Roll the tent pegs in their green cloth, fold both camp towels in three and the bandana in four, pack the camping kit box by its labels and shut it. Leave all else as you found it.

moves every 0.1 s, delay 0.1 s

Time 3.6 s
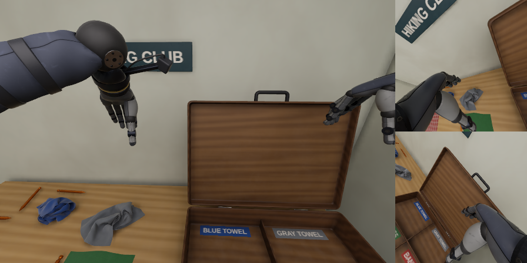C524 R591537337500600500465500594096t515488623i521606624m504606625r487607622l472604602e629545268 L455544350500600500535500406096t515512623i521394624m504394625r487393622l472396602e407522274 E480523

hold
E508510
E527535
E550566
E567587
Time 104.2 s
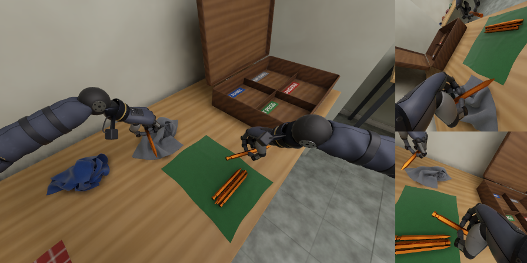C545 R540611333484598494466500594001t518534606i519556608m507544567r490542560l479540554e627566273 L452610355491598519409500459001t518466606i518443608m506457568r490459560l479460555e377571283 E500545

hold
hold
hold
hold
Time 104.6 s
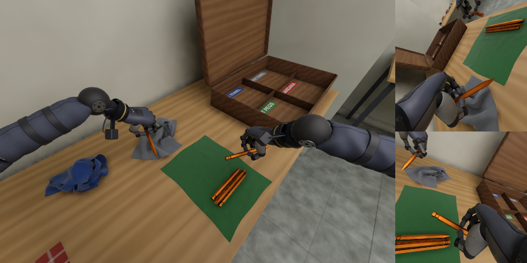C545 R540611333484598494466500594001t518534606i519556608m507544567r490542560l479540554e627566273 L452610355491598519409500458001t518466606i518443608m506457568r490459560l479460555e377571283 E500545

E494510
E481531
E469550
Rt499502499i501496497m500500501l500500501 E468552
hold
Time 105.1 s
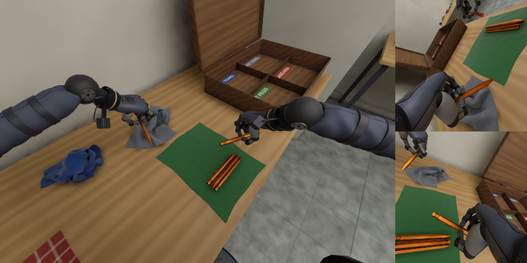C553 R531608338484599493458500591001t518534606i519556608m507544567r490542560l479540554e623564285 L441608353490598518413500450001t518466606i518443608m506457568r490459560l479460555e373568274 E495553

hold
hold
hold
hold
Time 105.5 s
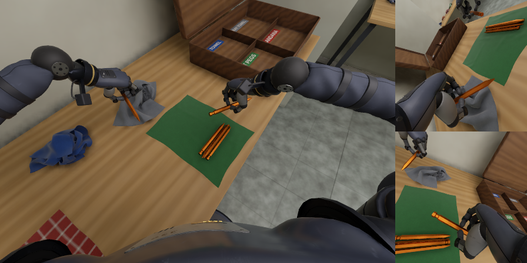C558 R525606341485599492454500589002t518534607i519556608m507544568r490542560l478540555e620562293 L435606351489598517416500446001t518466606i518443608m506457568r490459560l479460555e371567268 E492558

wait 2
R495506494498494499500
R490512489496488497500
R488514487496486496500
R488514487496487497500
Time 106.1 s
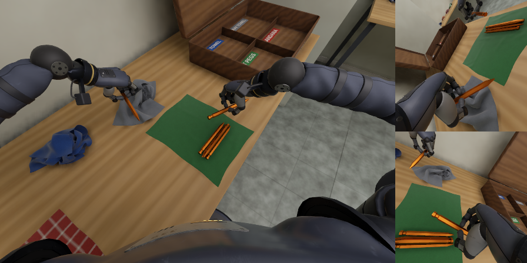C558 R522610338489598487444505583002t518534607i519556608m507544568r490542560l478540555e617564296 L435606351489598517416500446001t518466606i518443608m506457568r490459560l479460555e371567268 E492558

R489515487495487497500
R489514486495486496500
R489514487495486496500
R489514488496487497500
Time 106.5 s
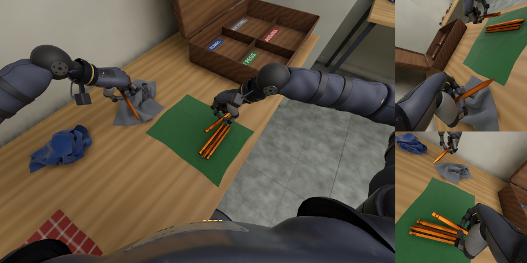C558 R518616331498598478428514569002t518534607i519556608m507544568r490542560l478540555e613566301 L435606351489598517416500446001t518466606i518443608m506457568r490459560l479460555e371567268 E492558

R491513491497492498500
R495512493498496498500
R497512495498498498500
R497512496498498498500
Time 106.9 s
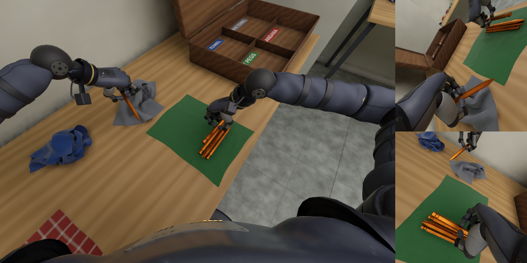C558 R515622327504597474422519559002t518534607i519556608m507544568r490542560l478540555e609569303 L435606351489598517416500446001t518466606i518443608m506457568r490459560l479460555e371567268 E492558

R497512496498498498500
R497511495499498497500
R497511495499498497500
R497511496499499498500
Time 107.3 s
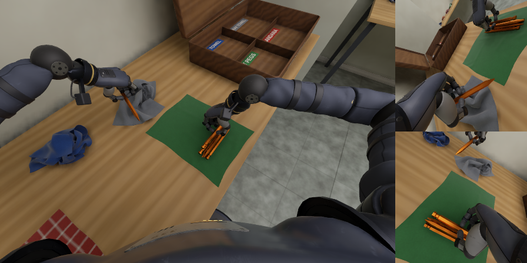C558 R514627325509596472421524556002t518534607i519556608m507544568r490542560l478540555e606571305 L435606351489598517416500446001t518466606i518443608m506457568r490459560l479460555e371567268 E492558

R498507498499499499500i501497499
hold
hold
R500502500
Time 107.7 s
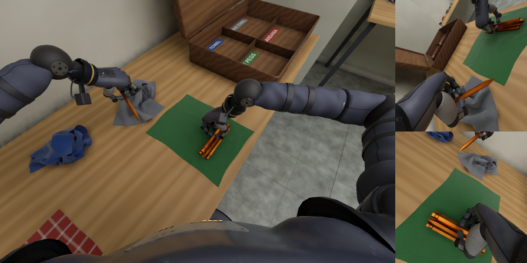C558 R513630325511595471421526555002t517534607i519556608m507544568r490542560l478540555e606572306 L435606351489598517416500446001t518466606i518443608m506457568r490459560l479460555e371567268 E492558

R500504500
R499505500
R499504501
hold
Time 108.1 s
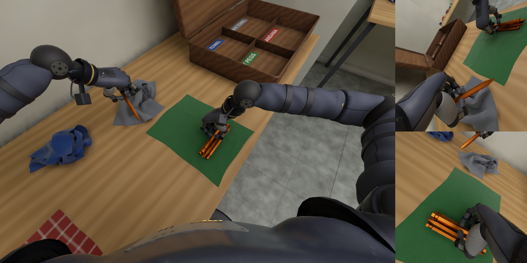C558 R513631325510595471421526555002t517534607i519556608m507544568r490542560l478540555e605573306 L435606351489598517416500446001t518466606i518443608m506457568r490459560l479460555e371567268 E492558

R500501500
hold
hold
Rt500502499
Rt500501500i500499500
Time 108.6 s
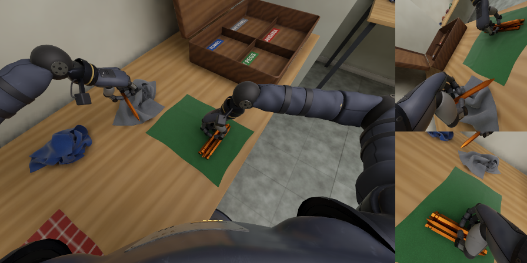C558 R513632325510595471421526555002t517534607i519556608m507544568r490542560l478540555e605573306 L435606351489598517416500446001t518466606i518443608m506457568r490459560l479460555e371567268 E492558

Rt500499500i500501500
Rt500497500i500502500
Rt500496501i500504499
Rt500495500i499507500m500500501r500500501
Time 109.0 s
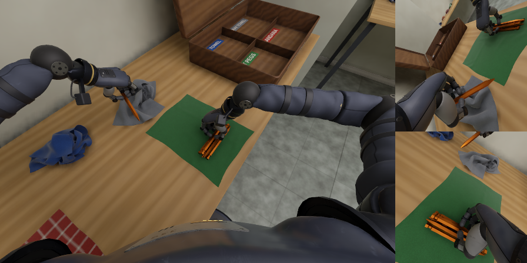C558 R513632325510595471421526555006t517531607i519559608m507544568r490542560l478540555e605573306 L435606351489598517416500446001t518466606i518443608m506457568r490459560l479460555e371567268 E492558

Rt500496500i499508500m500500503r500500502l500500502
Rt500498499i499506500m500500504
Ri499503499m500500504r500500502
Rr500500502l500500502
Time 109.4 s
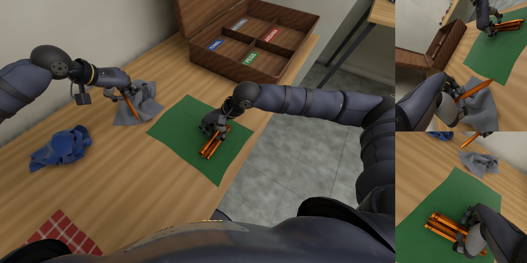C558 R513632325510595471421526555013t517527606i518567608m507544572r490542563l478540557e605573306 L435606351489598517416500446001t518466606i518443608m506457568r490459560l479460555e371567268 E492558

Rm499500502r500500502
hold
Rm500500501r500499501
Rr500499501l501499501
hold
R500498500r500499501
R500491500e501493502
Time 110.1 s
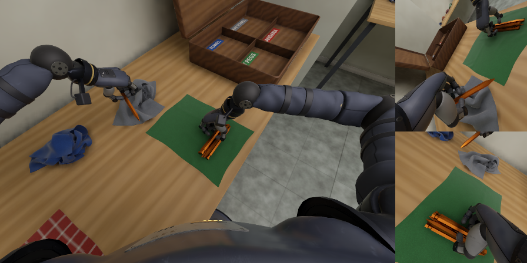C558 R513631325510595471421526555013t517527606i518567607m506544574r490540565l479539559e605573306 L435606351489598517416500446001t518466606i518443608m506457568r490459560l479460555e371567268 E492558

R500484500
R500480499
R500481500
R500489500
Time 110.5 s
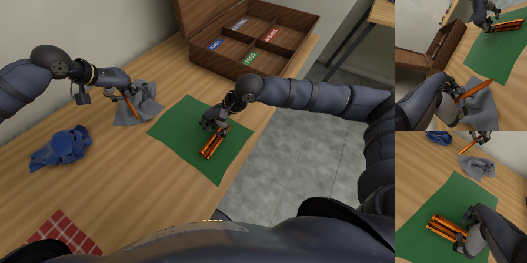C558 R513624325510595471421525555013t517527606i518567607m506544574r490540566l479539559e606569307 L435606351489598517416500446001t518466606i518443608m506457568r490459560l479460555e371567268 E492558

hold
hold
hold
R508494506503505501500 L511502495500504500500
R516489513507509501500 L521504491500509500500
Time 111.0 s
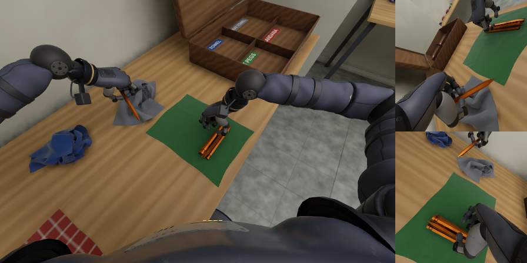C558 R513623325510595471421525556013t517527606i518567607m506544574r490540566l479539559e607568306 L435606350489598518416500446001t518466606i518443608m506457568r490459560l479460555e372567269 E492558

R520488516508511501500 L526504489500511500500
R520489515508511501500 L526504489500511500500
R520489515508511501500 L525504490500510500500
R519488516508511501500 L525504490500510500500
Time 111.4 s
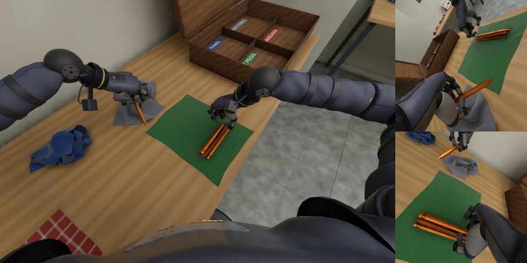C558 R521618332504598482431516571013t517527606i518567607m506544574r490540566l479539559e614565299 L446608346492598519408500461001t518466606i518443608m506457568r490459560l479460555e374569272 E492558

R519488516508511501500 L525504490500511500500
R519489515509510501500 L525504489500511500500
R519489515509510501500 L525505490500510500500
R519489515508510501500 L525505490500510500500
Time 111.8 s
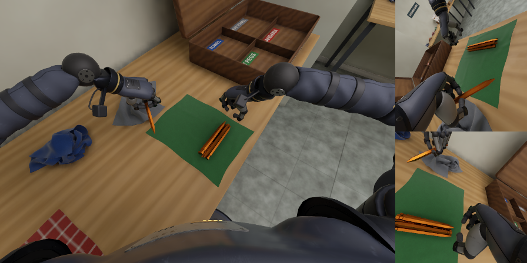C558 R530613340501600494444505582013t517527606i518567607m506544574r490540566l479539559e620563293 L457610341495598520403500476001t518466606i518443608m506457568r490459560l479460555e378572277 E492558

R518491513504509500500 L528504490500512499500
R518493511501507500500 L531504490500514499500e515503516
R519494510500506500500 L533505490500515500500
R519495510500506500500 L533505491500515500500
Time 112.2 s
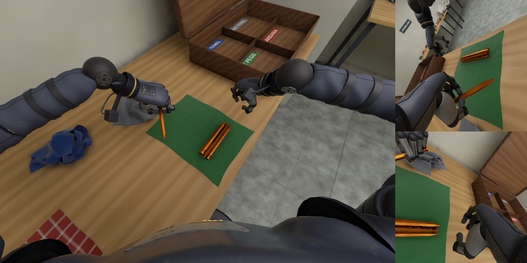C558 R538609346500600500454500589013t517527606i518567607m506544574r490540566l479539559e623561289 L470612337499598521400500495001t518466606i518443608m506457568r490459560l479460555e385574283 E492558

R519495510500505500500 L533505490500515500500
R519494510500505500500 L533504490500515500500
R518494509500506499500 L533504491500515500500
R518494510500506499500 L533504491500516500500
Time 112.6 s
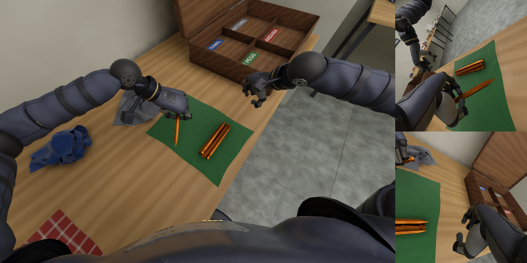C558 R546607350500600500462500592013t517527606i518567607m506544574r490540566l479539559e625559285 L485614333504598521402500518001t518466606i518443608m506457568r490459560l479460555e395577291 E492558

R518494510500506500500 L532505491500515500500
R519494509500506500500 L533504490500515500500
R519494509501506500500 L533504490500515500500
R517494509501505500500 L531505491500514499500e529501514
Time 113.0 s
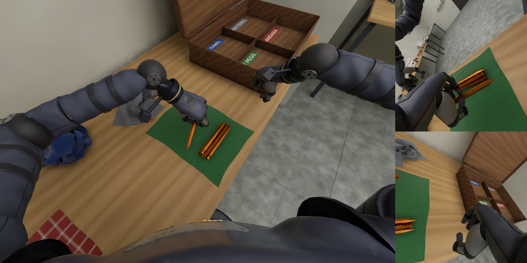C558 R554604354500600500471500596013t517527606i518567607m506544574r490540566l479539559e627557282 L500616329508598519409500541001t518466606i518443608m506457568r490459560l479460555e407579298 E492558

R511497506500503500500 L525509494500510499500
L517512497500506500500
L513513498500504500500
L513513499500504500500
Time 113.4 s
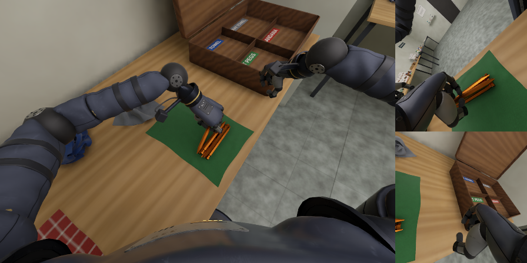C558 R558603357500600500474500597013t517527606i518567607m506544574r490540566l479539559e627557282 L510621327511598518415500553001t518466606i518443608m506457568r490459560l479460555e416580301 E492558

L514514499500504500500
L513513499500503500500
L508508499
hold
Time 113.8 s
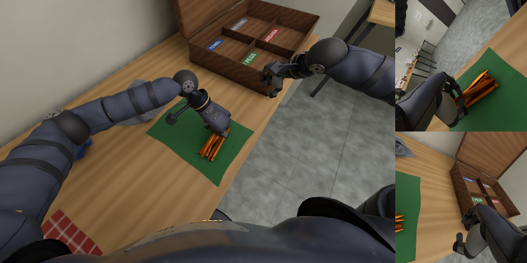C558 R558603357500600500474500597013t517527606i518567607m506544574r490540566l479539559e627557282 L516626326512598517418500557001t518466606i518443608m506457568r490459560l479460555e421583302 E492558

hold
hold
hold
hold
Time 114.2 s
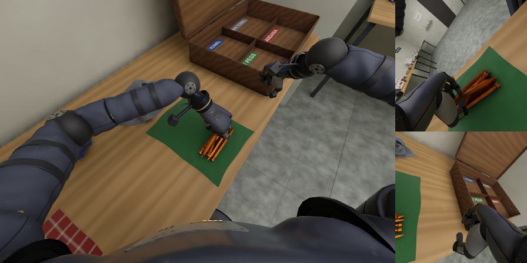C558 R558603357500600500474500597013t517527606i518567607m506544574r490540566l479539559e627557282 L516627326512598517418500557001t518466606i518443608m506457568r490459560l479460555e421583302 E492558

hold
hold
hold
L501499500496500503500
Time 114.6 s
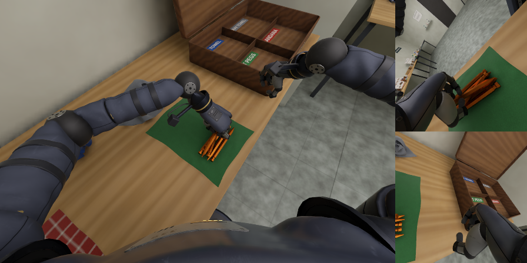C558 R558603357500600500474500597013t517527606i518567607m506544574r490540566l479539559e627557282 L516627326512598517418500557001t518466606i518443608m506457568r490459560l479460555e421583302 E492558

L502499500492500506500
L502498499490500507500
L502498499490499507500
L501498499490499507500
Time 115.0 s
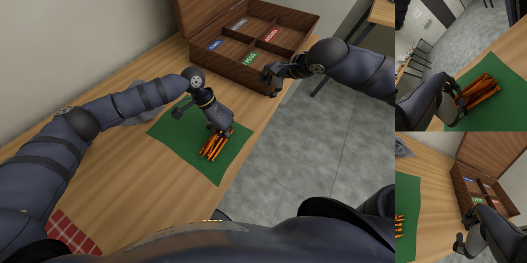C558 R558603357500600500474500597013t517527606i518567607m506544574r490540566l479539559e627557282 L516626325502600503418500557001t518466606i518443608m506457568r490459560l479460555e428581304 E492558

L501499499490499507500
L505501497493499505500
L509503494496498503500
L510504493496498503500
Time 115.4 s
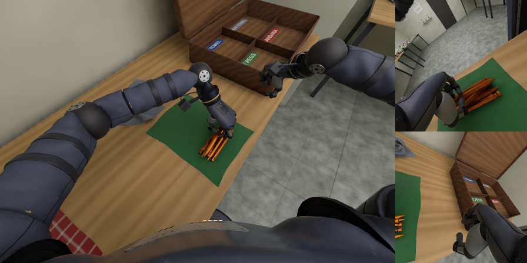C558 R558603357500600500474500597013t517527606i518567607m506544574r490540566l479539559e627557282 L518627324495600492416500555001t518466606i518443608m506457568r490459560l479460555e434580306 E492558

L509504494496499502500
L506506496498499501500
L502508498
L500508500
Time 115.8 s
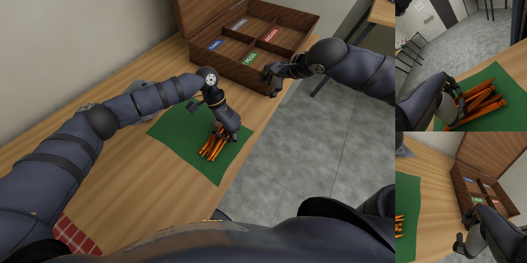C558 R558603357500600500474500597013t517527606i518567607m506544574r490540566l479539559e627557282 L521629322492599488416500554001t518466606i518443608m506457568r490459560l479460555e437581306 E492558

L499508500
L500508500
L500507500
L500504500
